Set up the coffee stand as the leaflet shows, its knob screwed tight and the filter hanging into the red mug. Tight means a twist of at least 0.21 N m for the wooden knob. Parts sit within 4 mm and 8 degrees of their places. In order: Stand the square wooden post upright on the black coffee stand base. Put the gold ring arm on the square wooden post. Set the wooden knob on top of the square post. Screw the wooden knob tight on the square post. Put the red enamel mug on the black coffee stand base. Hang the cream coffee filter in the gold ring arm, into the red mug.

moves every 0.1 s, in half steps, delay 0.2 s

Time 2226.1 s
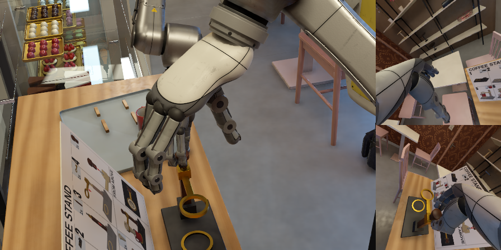C536 R483680471500600500473500404035t514525634i526576635m507576635r489543571e485583568 L491603374500600500583500556104t509510633i525388635m507387635r489387631e575600347

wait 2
Rt500503500i500497500m500497500
Ri500496500m500495500
Rt501504500
Ri500496500m500495500
Rt500503500i500496500
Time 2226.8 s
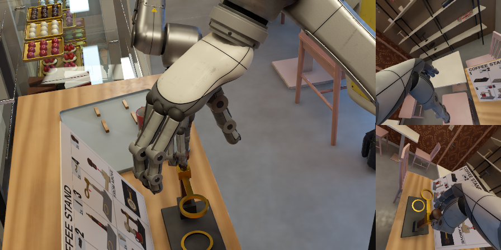C536 R483680471500600500473500404030t515527634i526573635m507573635r489544571e485583568 L491603374500600500583500556104t509510633i525388635m507387635r489387631e575600347

hold
Rt500501500i499500500
Rt500508498i499498499m500495498r500500498
Rt501514496i499494498m499493497r500500497
Rt501516496i499493498m499492497r500500497
Rt501517496i499492498m499491497r500500497
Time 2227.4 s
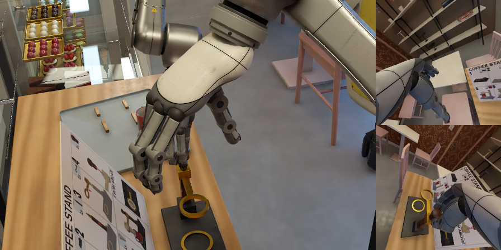C536 R483680471500600500473500404025t515529634i525570635m507570635r489544571e485583568 L491603374500600500583500556104t509510633i525388635m507387635r489387631e575600347

Rt500508498i500496499m500496498r500500499
Rt500499500i500501500m501500500r500500502
Rt500499500m501501500r500500502
Rt500499500i500501500m500501500
Rt500499500i500501500m500502500
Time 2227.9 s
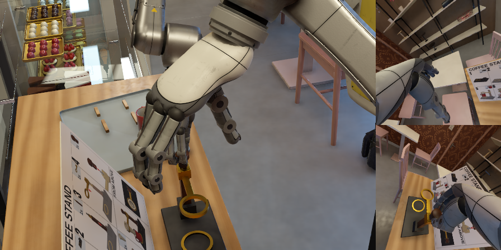C536 R483680471500600500473500404024t515529634i526570635m507570635r489543569e485583568 L491603375500600500583500556104t509510633i525388635m507387635r489387631e575600347

Rt500499500i500502500
Rt499497500i500503500m500504500
Rm500503500
Ri500503500m500504500r500500501
hold
Ri500502500r500500502
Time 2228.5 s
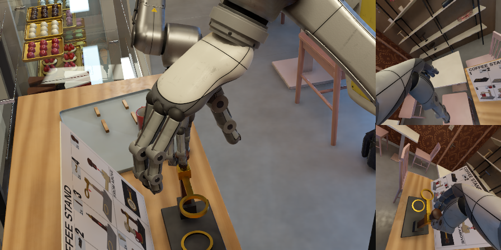C536 R483680471500600500473500404032t515526634i526573635m507574635r489544569e485583568 L491603374500600500583500556104t509510633i525388635m507387635r489387631e575600347

Rt500499500
Ri500501500
hold
Rt500503500i500498500m500497500
Rt501504500i500497500m500495500
hold
Rt500503500i500497500m500495500
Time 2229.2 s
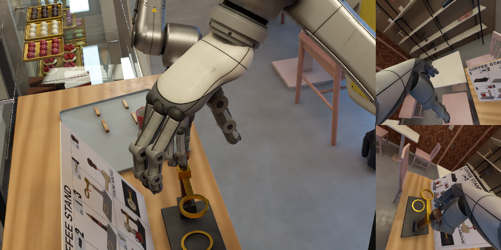C536 R483680471500600500473500404031t515527634i526574635m507574635r489544571e485583568 L491603374500600500583500556104t509510633i525388635m507387635r489387631e575600347

Rt500503500i500497500
Rt500500501i500497500
Rt500499500i500501500
Rt500507499i500499500m500496499r500500499
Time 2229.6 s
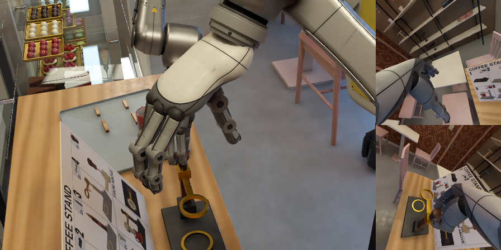C536 R483680471500600500473500404026t515528634i526571635m507570636r489544571e485583568 L491603374500600500583500556104t509510633i525388635m507387635r489387631e575600347

Rt501511497i499497499m500495498r500500497
Rt501511497m500495498
Rt501510497i499496499m500493497r500500497
Rt500505499i500498500m500496499r500500499
Rt500499500i501500500m500500501r500500502
Ri500501500m500501500
Rt500499500i500502500m500501500
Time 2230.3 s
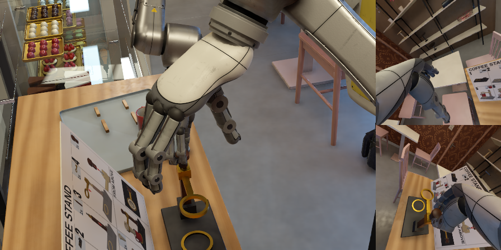C536 R483680471500600500473500404025t515529634i526570635m507570636r489543569e485583568 L491603374500600500583500556104t509510633i525388635m507387635r489387631e575600347

Rt500499500m500502499
Rt500499500i500502500m500502500
Rt499496500i500504500m500504500
Ri500503500
Rt500498500m500504500
Rt500499500i500501500r500500501
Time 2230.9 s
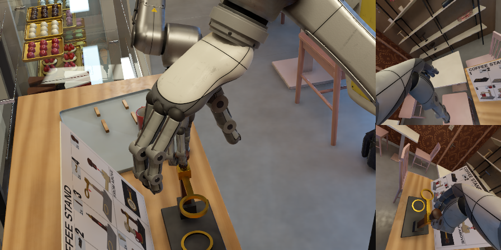C536 R483680471500600500473500404033t514526634i525575635m507574635r489544570e485583568 L491603374500600500583500556104t509510633i525388635m507387635r489387631e575600347

Ri500501500
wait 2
Ri500501500
Rt500503501i500498501m500496500
Rt501505501i500497501m500495500
Rt501505500i500496500m500495500
Rt501506500i500494500m500495500
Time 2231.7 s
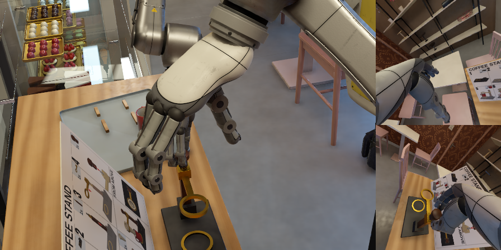C536 R483680471500600500473500404033t514526634i525575636m507575635r489544571e485583568 L491603374500600500583500556104t509510633i525388635m507387635r489387631e575600347

Rt501507498i500496499m500497499
Rt501515496i499494498m499494497r500500497
Rt502519494i499493497m499492496
Rt501517495i499493498r500500497
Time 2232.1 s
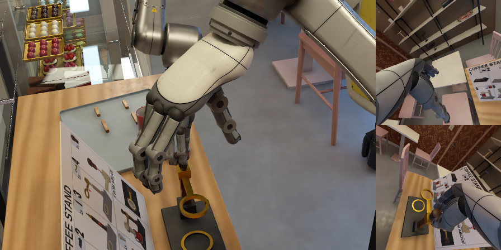C536 R483680471500600500473500404024t515530634i526570635m507571635r489544571e485583568 L491603375500600500583500556104t509510633i525388635m507387635r489387631e575600347

Rt501518494i499492498r500500497
Rt501518494m500492497r500500497
Rt501518494r500500497
Rt501518495r500501497
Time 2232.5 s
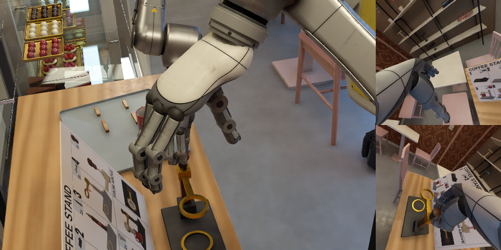C536 R483680471500600500473500404022t516532634i526570635m506570635r489544567e485583568 L491603375500600500583500556104t509510633i525388635m507387635r489387631e575600347

Rt501518495r500501497
Rt500509498i499496499m500496499r500500499
Rt500500499i500501500m500499500r500499502
Rt500499500m500501500
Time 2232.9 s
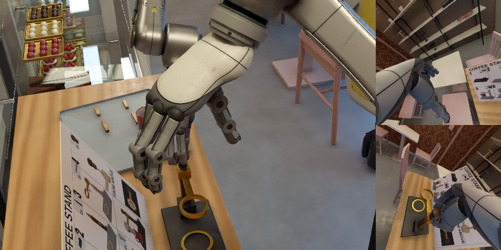C536 R483680471500600500473500404022t515532634i525570635m507570635r489544563e485583568 L491603375500600500583500556104t509510633i525388635m507387635r489387631e575600347

Ri500501500
Ri500501500m500501500
Rt500500499i500502500m500502500
Rt500497499i500504500m500504500
Ri500503500
hold
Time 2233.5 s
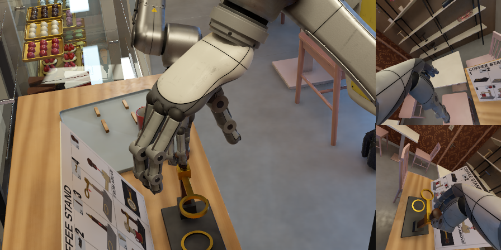C536 R483680471500600500473500404027t515529634i526572635m507572635r489544565e485583568 L491603374500600500583500556104t509510633i525388635m507387635r489387631e575600347

Rt500498500i500501500m500501500r500500503
Rt500499501i500501500m500501500r500500504
Rt500499501i500502500r500500505
hold
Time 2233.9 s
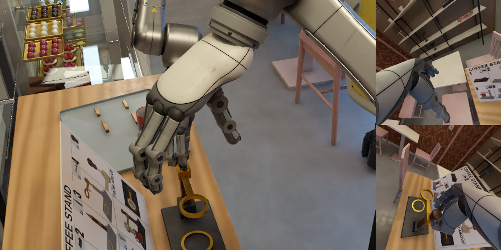C536 R483680471500600500473500404033t515526633i526575635m507575635r489543567e485583568 L491603374500600500583500556104t509510633i525388635m507387635r489387631e575600347

Rm500501500r500500502
Rt500503500i500497500m500497500r500500501
Rt501505500m500496500
Ri500496500
Rt501504500i500496500m500496500
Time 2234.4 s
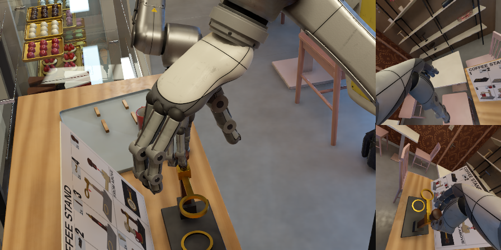C536 R483680471500600500473500404032t515527634i526575635m507575635r489543571e485583568 L491603374500600500583500556104t509510633i525388635m507387635r489387631e575600347

Rt500499500m500496500
Ri500496500
Rt501508498i500499499m500498499r500500499
Rt501514497i499497499m500496498r500500497
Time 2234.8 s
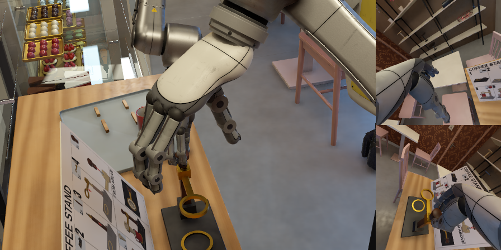C536 R483680471500600500473500404026t515528634i526570635m507570635r489543571e485583568 L491603375500600500583500556104t509510633i525388635m507387635r489387631e575600347

Rt501512497m500497498
Rt501511497i499496499m500495498r500500497
Rt501513497i499494499m500494498r500500497
Rt501514496i499493498m500493497r500500497
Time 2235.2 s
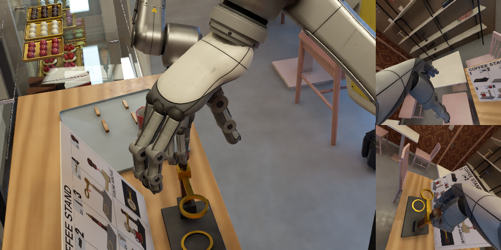C536 R483680471500600500473500404023t515531634i525570635m507570635r489543568e485583568 L491603375500600500583500556104t509510633i525388635m507387635r489387631e575600347

Rt501516496i499492498m500492497r500500497
Rt500508498i500497499m500496499r500500499
Rt500500499i500501500m500501500r500500502
Rt500499500
Ri500501500m500501500
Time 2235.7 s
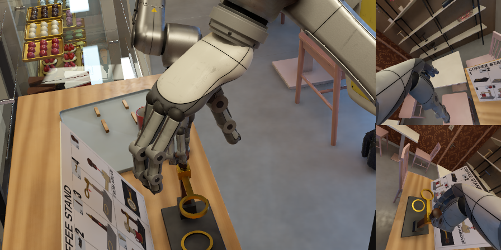C536 R483680471500600500473500404024t515531634i525570635m507570635r489543565e485583568 L491603375500600500583500556104t509510633i525388635m507387635r489387631e575600347

Rt500499500i500501500m500501500
Ri500502500m500502500
Rt500497500i500503500m500504500
Rm500503500
Rm500502500
Ri500502500m500501500r500500502
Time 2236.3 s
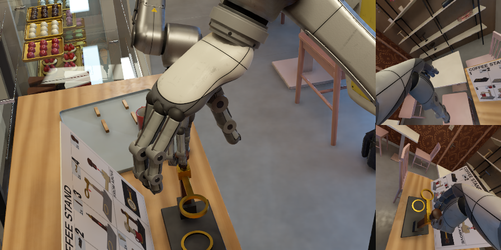C536 R483680471500600500473500404030t515527634i525573635m507574635r489543567e485583568 L491603374500600500583500556104t509510633i525388635m507387635r489387631e575600347

Rt500499500m500501500r500500503
Rt500499500r500500503
Rt500499500i500501500r500500502
hold
Rt500503501i500498501m500498501r500500501
Rt501504501i500497501m500496501
